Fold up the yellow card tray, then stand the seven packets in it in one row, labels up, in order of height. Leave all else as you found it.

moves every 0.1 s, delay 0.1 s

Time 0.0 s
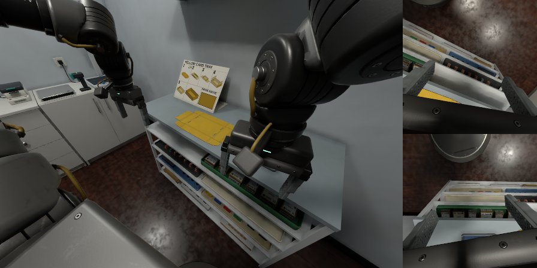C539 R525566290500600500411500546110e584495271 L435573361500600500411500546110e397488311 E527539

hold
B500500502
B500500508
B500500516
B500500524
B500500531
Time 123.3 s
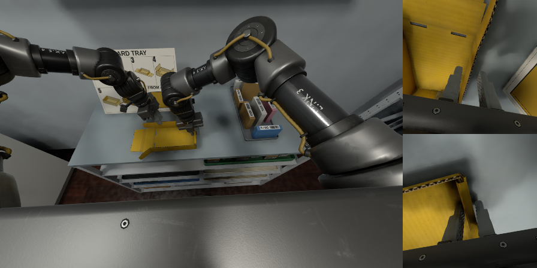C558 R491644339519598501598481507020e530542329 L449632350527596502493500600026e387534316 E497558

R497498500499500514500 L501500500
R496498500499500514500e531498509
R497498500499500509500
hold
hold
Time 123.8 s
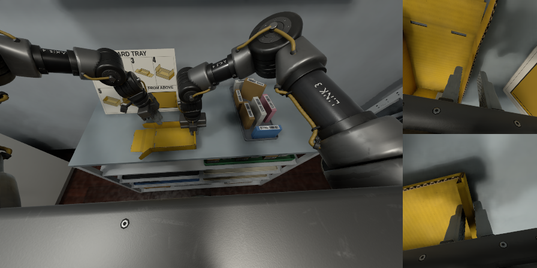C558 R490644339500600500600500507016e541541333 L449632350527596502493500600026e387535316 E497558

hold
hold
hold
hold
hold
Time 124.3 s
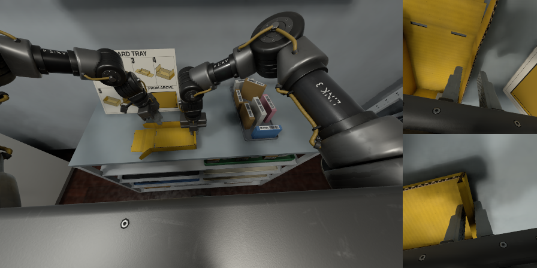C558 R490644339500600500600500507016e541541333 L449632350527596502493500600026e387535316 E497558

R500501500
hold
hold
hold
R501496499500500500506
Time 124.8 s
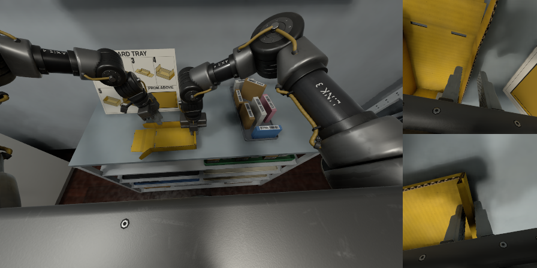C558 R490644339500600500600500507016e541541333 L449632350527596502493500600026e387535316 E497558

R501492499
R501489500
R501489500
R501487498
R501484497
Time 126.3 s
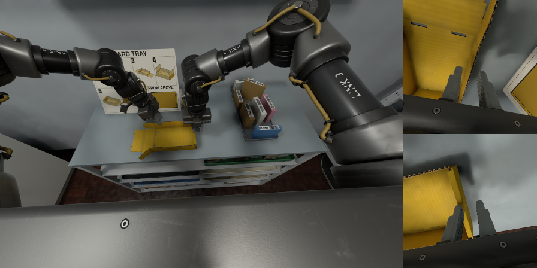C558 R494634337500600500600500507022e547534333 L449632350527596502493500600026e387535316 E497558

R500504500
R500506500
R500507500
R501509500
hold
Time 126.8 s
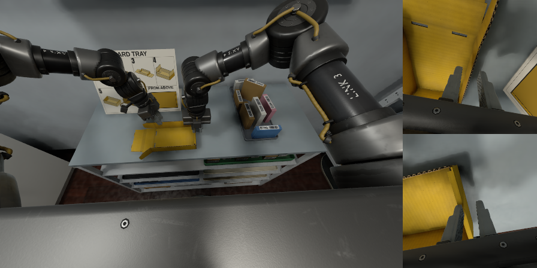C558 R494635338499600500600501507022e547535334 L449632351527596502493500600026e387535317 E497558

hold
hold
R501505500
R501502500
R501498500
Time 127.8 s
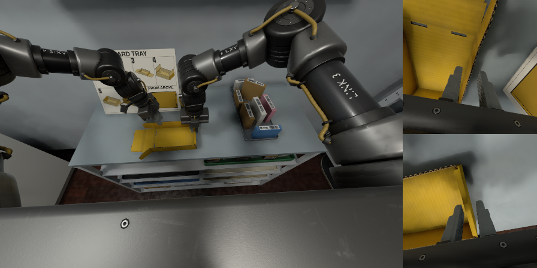C558 R491634337500600500600500507022e545534333 L449632350527596502493500600026e387535316 E497558

R501524500e496515501
R501519500
R500516500500500500496
R500514500
R500509500
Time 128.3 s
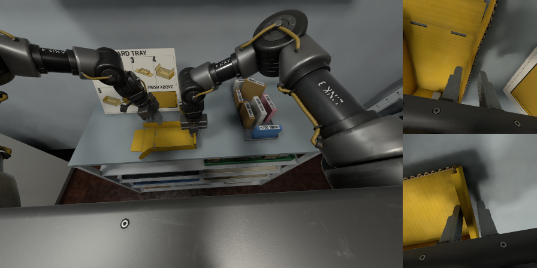C558 R491644337500600499600500507020e542541333 L449632350527596502493500600026e387534316 E497558

R500504500
hold
R500500500501500501480
hold
R500500500500500500500
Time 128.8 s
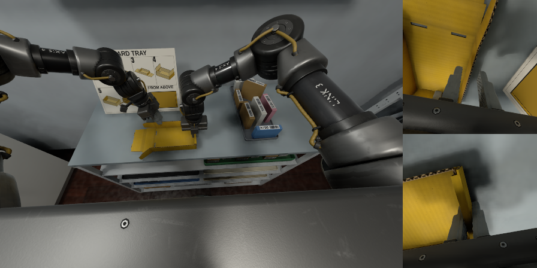C558 R491645337500600500600500507009e542542334 L449632350527596502493500600026e387534316 E497558

hold
hold
R500502499
R501504499
R501506499
R501508499
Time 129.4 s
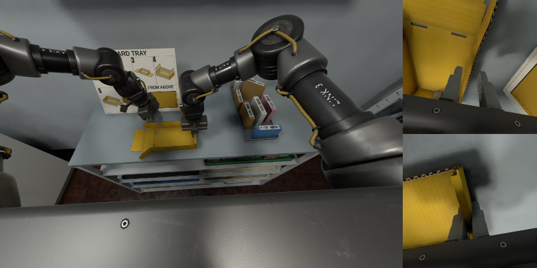C558 R491645337500600500600500507009e542543334 L449632350527596502493500600026e387534316 E497558

hold
hold
L498500494501507501474
L497499487502514502500
L496498483502518502500
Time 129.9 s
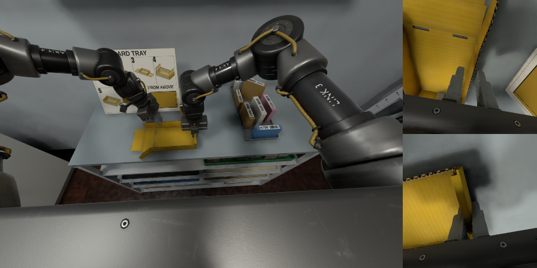C558 R491645337500600500600500507009e542543334 L448631348526597501502498600006e386534316 E497558

L496498482502519502500
L495499482502519503500e501489498
L495499483502518503500
L495498483502518503500e498496498
L495498483502518503500e494502497
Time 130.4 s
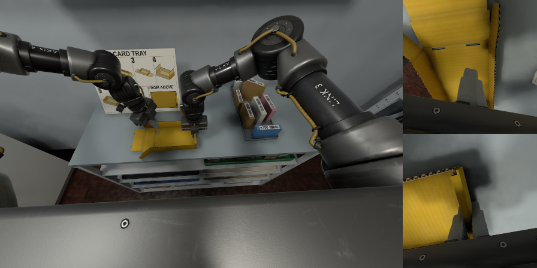C558 R491646338500600500600500507009e542543334 L446631339521598497534495594000e385530315 E497558

L495499483502519503500
L495499483502518503500
L495499483502518503500
L496499483502518503500
L497501483502519503500
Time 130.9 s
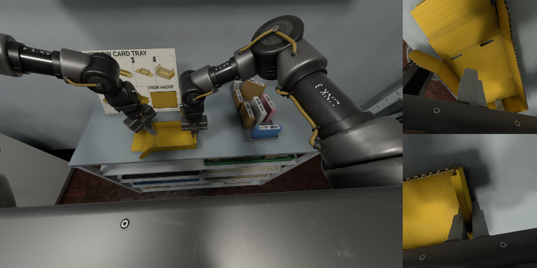C558 R491646338500600500600500507009e542543334 L444630330516599496560494580000e384529314 E497558

L498502482502519503500
L499502482502518503500
L499502482502518503500
L499502482502518503500
L499502482502519503500
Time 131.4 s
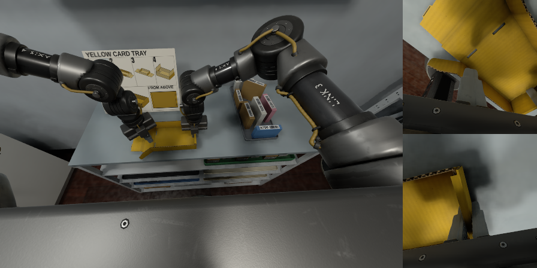C558 R491646338500600500600500507009e542543334 L443631320508600496584495553000e387527315 E497558

L500502482502518502500e502506503
L500502482502518502500
L499502482502518503500
L498501483502518503500
L499501482502519503500
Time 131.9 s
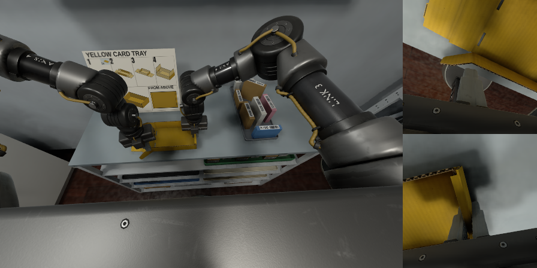C558 R491646338500600500600500507009e542543334 L442632311503600498597498524000e390529317 E497558

L499503483502517503500
L499510490501511502500
L500517497
L500521501
L500521501
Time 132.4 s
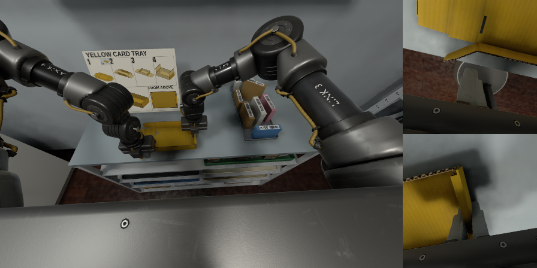C558 R491646337500600500600500507009e542543334 L442637306500600500600500507000e393534320 E497558

L500520502
L500519501
L500513501
hold
hold
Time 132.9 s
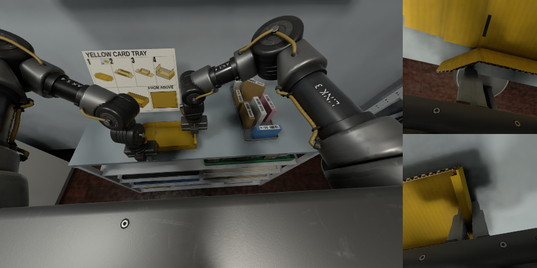C558 R491646337500600500600500507009e542543334 L442645306500600500600500507000e393542321 E497558

hold
hold
hold
L501499501
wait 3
L494501501
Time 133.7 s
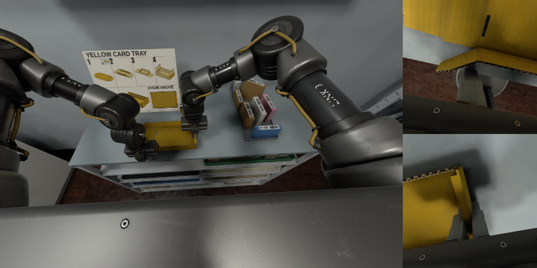C558 R491646338500600500600500507009e542543334 L442644306500600500600500507000e393541321 E497558

L487502503
L483502506
L484501509e477507488
L486500513
L488500515
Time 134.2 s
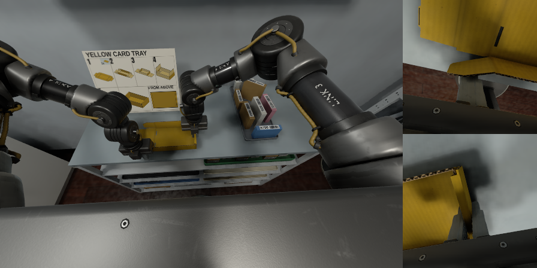C558 R491645338500600500600500507009e542543334 L435644309500600500600500507000e384543316 E497558

L490500516
L493501515
L495501514
L497500513
L499500514
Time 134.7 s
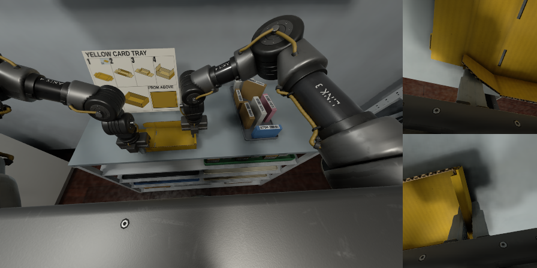C558 R491645338500600500600500507009e542543334 L432645316500600500600500507000e381543314 E497558

L501500515
L504501515
L506501515
L509501514
L512500514
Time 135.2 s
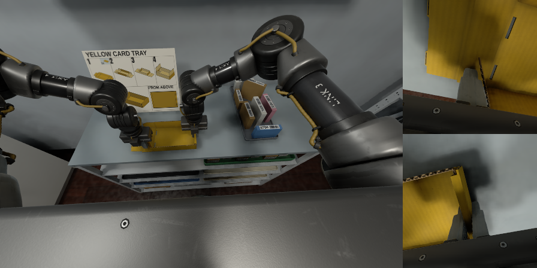C558 R491645338500600500600500507009e542543334 L433645323500600500600500507000e382542315 E497558

L514500512
L514500509
L515500507
L515500505
L515501502
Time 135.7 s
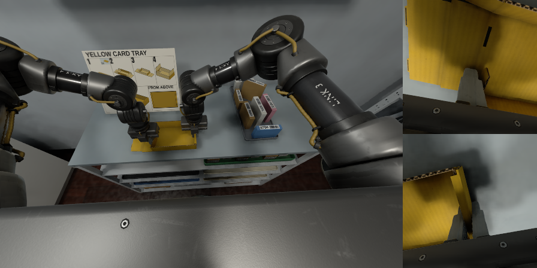C558 R491645338500600500600500507009e542543334 L440644327500600500600500507000e389543319 E497558

L515501499
L515501497
L513500495
L511500494
L510500493
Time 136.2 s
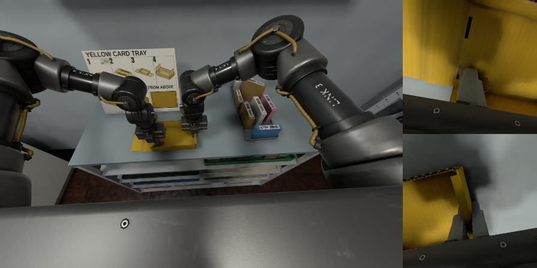C558 R491645338500600500600500507009e542543334 L448644325500600500600500507000e396544322 E497558

L508501493
L506501494
hold
L500500500
L496500504
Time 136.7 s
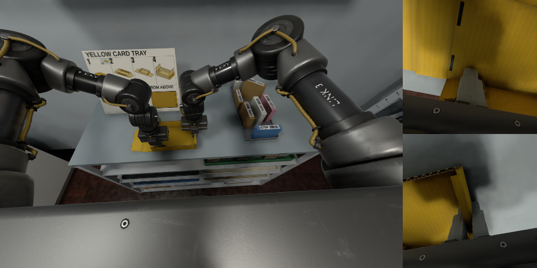C558 R491645338500600500600500507009e542543334 L450645323500600500600500507000e398544323 E497558

L493500507e496496498
L491500509
L491500509
L490501507
L490501505
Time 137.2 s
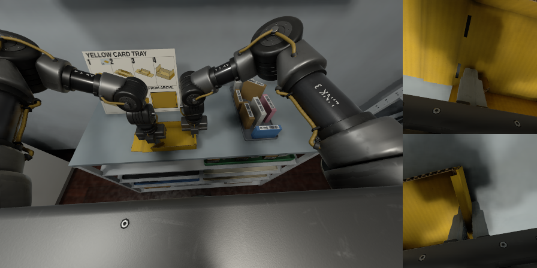C558 R491646338500600500600500507009e542543334 L446645326500600500600500507000e395543322 E497558

L489500504
L489500503
L486500501
L484499499
L483496496
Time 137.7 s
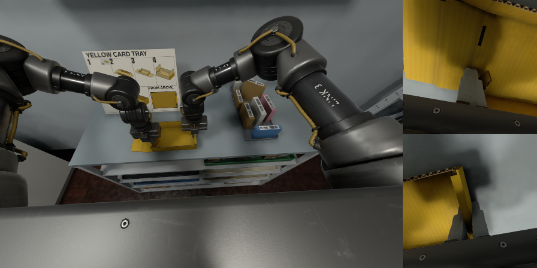C558 R491646337500600500600500507009e542543334 L439645327500600500600500507000e389543319 E497558

L484493494
L488490498
L492487504
L493486507
L493486509
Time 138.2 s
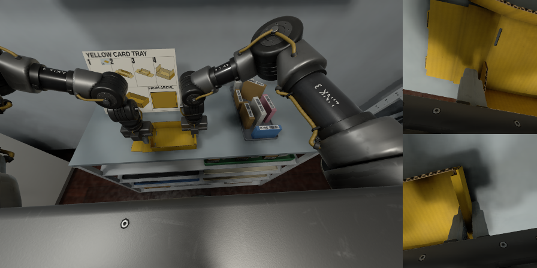C558 R491646338500600500600500507009e542543334 L434639327500600500600500507000e383539315 E497558

L493486515
L494487521
L495488525e503488499
L496489526
L497493528
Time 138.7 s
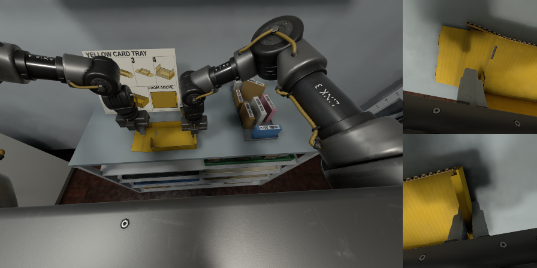C558 R491645338500600500600500507009e542543334 L431633335500600500600500507000e382534314 E497558

L498497531
L499500533
L500501533
L502503527
L505505522
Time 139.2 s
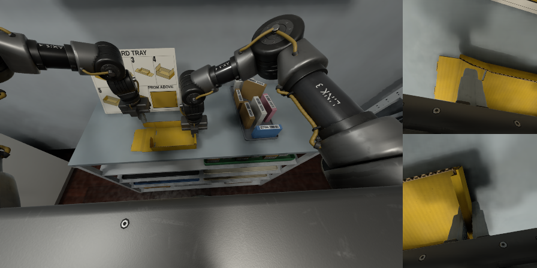C558 R491645337500600500600500507009e542543334 L430631351500600499600500507000e389534317 E497558

L507506519
L506507517
L504511511
L501515504
L500518501
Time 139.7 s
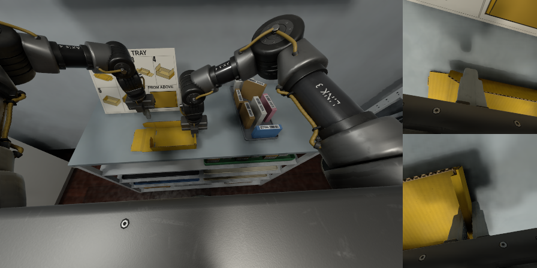C558 R491645337500600500600500507009e542543334 L433636358500600500600500507000e394537321 E497558

L500519501
L501518501e504509503
L501517500
L500511500
hold
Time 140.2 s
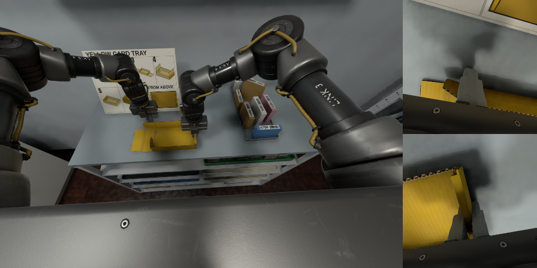C558 R491645337500600500600500507009e542543334 L433644357500600500600500507000e395542322 E497558

hold
hold
L495500494
L491500487
L491501484
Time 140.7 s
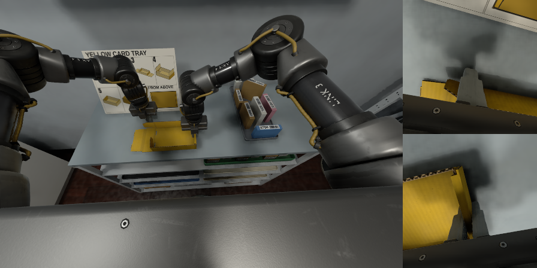C558 R491645337500600500600500507009e542543334 L431644355500600500600500507000e392542320 E497558

L494501486
L497501487
L499501487
L501501486
L503500486
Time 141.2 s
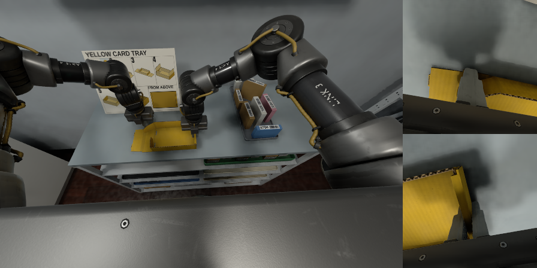C558 R491645337500600500600500507009e542543334 L430644348500600500600500507000e388542318 E497558

L505500487
L508501488
L511501488
L514501490
L515501492
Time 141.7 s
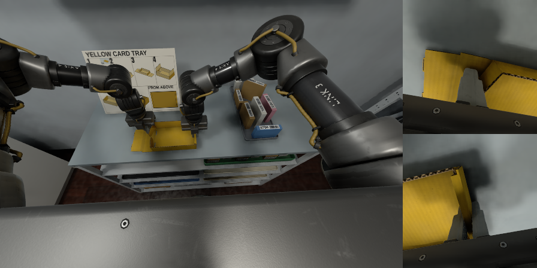C558 R491645338500600500600500507009e542543334 L434644341500600500600500507000e388542318 E497558

L515501495
L515500497
L516500499e512498506
L516501501
L516501504
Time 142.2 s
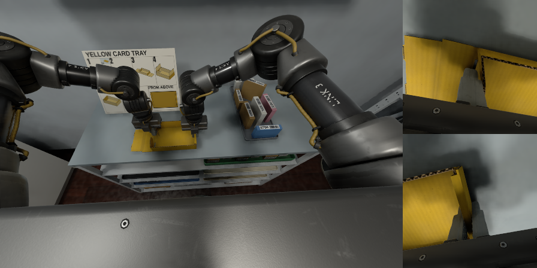C558 R491645338500600500600500507009e542543334 L441644339500600500600500507000e392542320 E497558

L514501507
L512501509
L510500509
L509500509
L506500509
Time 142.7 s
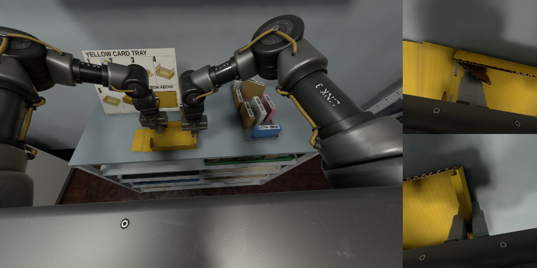C558 R491645338500600500600500507009e542543334 L448644343500600500600500507000e400543324 E497558

L504500508
L502500506
L501501502
L498501497
L494501493
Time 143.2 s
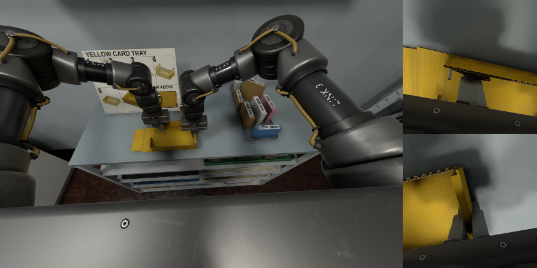C558 R491645337500600500600500507009e542543334 L448644344500600500600500507000e401543324 E497558

L492500491
L492500492
L491500494
L490501495
L490501496
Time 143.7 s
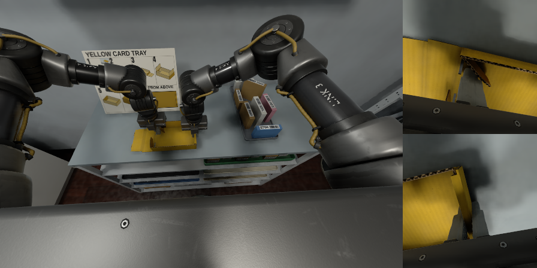C558 R491645338500600500600500507009e542543334 L445644341500600500600500507000e397543323 E497558

L489501497
L486500499
L483498501e489494494
L482495504
L483492505
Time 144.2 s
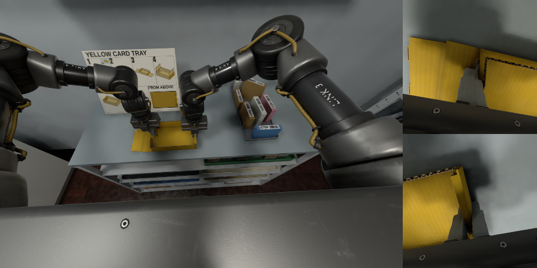C558 R491646337500600500600500507009e542543334 L438644340500600500600500507000e391542320 E497558

L486489502
L489487497
L490486494
L490486494
L494491497
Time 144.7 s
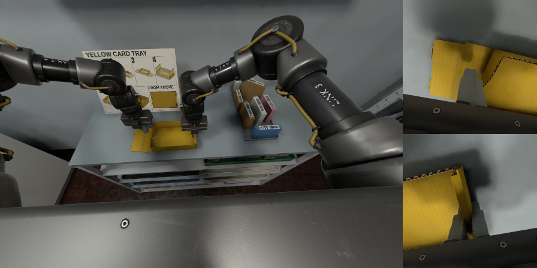C558 R491646338500600500600500507009e542543334 L431637338500600500600500507000e384537315 E497558

hold
hold
L500501501
hold
hold
R501507500 L494497499500500496500
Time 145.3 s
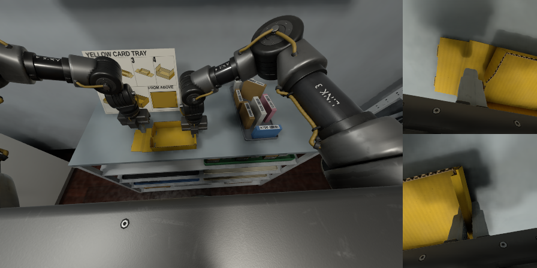C558 R491646338500600500600500507009e542543334 L430636338500600500600500507000e383536315 E497558

R501505500 L488493497501500492500
R501503500 L484491496501500489500
R501501500 L484491495501500489500
R501501500499500501500 L485490496501500490500
R501501500499500503500 L486490495501500490500
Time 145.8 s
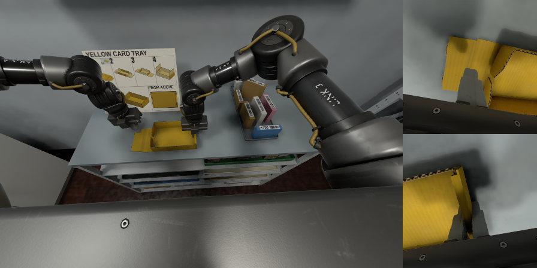C558 R491645337500600500600500507009e543543334 L424632336515599501599485507000e368536302 E497558

R501501500500500503500 L485494494501500490500
R501501500500500503500 L484500494500500490500
R500501500499500503500 L483503494500500489500
R500501500499500504500 L483503494501500489500
R500501500499500504500 L483502494501500490500
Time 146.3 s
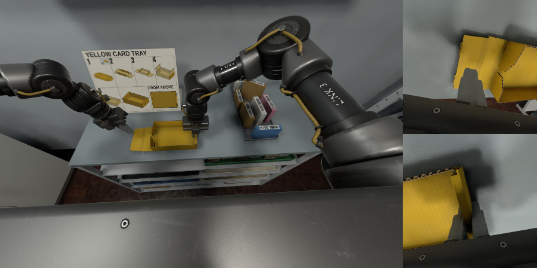C558 R491646337495600500600505507009e547543335 L417631333530595502595470507000e357540291 E497558

R500501500499500503500 L485503494501500491500
L491508496500500494500
R500501500500500501500 L496512499
L500514500e501503503
L501514500
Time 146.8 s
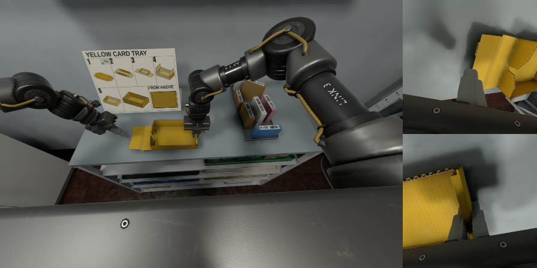C558 R491645337491600500599509507009e550544335 L411634331542591503590458507000e351545282 E497558

L500514500
L500514500
L500515500
L500513500
L500508500
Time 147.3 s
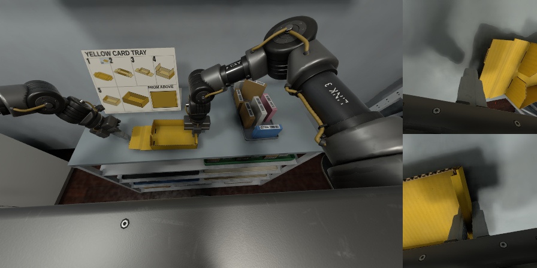C558 R491645337491600500599509507009e550543335 L411641331542591503590458507000e352547284 E497558

L500503500
hold
hold
L502501500
L504501501
L505501501
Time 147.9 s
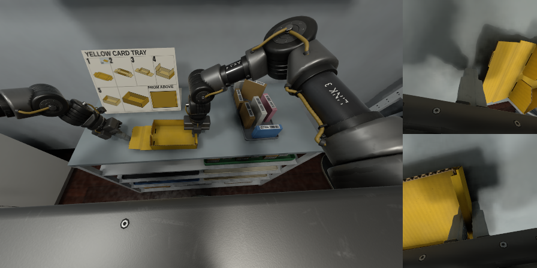C558 R491645337491600500599509507009e550544335 L411643331542591503590458507000e352548284 E497558

L505501501
L505501500
L505501500
L505501500
L505501501
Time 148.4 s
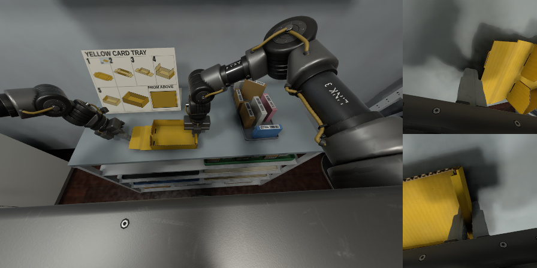C558 R491645337491600500599509507009e550544335 L414643331542591503590458507000e353549285 E497558

R500501500500500498500 L504500501
R500501500500500497500 L503500500
R500501500500500496500 L502500500
R499501500500500495500 L502500500
R499501500500500495500
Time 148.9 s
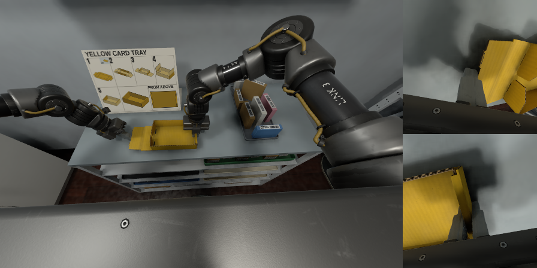C558 R491645337494600500600506507009e547543335 L415643331542591503591458507000e353549286 E497558

R499502500500500496500 L502500500
R500503500
R500505500
R500506500 L502500500
R500508500
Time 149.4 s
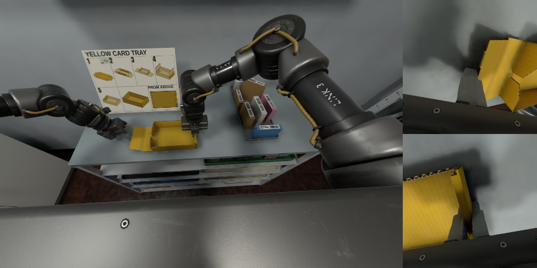C558 R491645337500600500600500507009e543543334 L415643332542591503591458507000e353549287 E497558

hold
hold
L504496501
L506491501
L507488501
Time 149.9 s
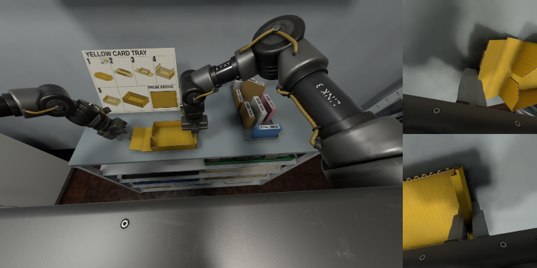C558 R491645338500600500600500507009e543543334 L416642332542591503591458507000e354548287 E497558

L507490501
L507491501
L507491501
L508491501
L508492501
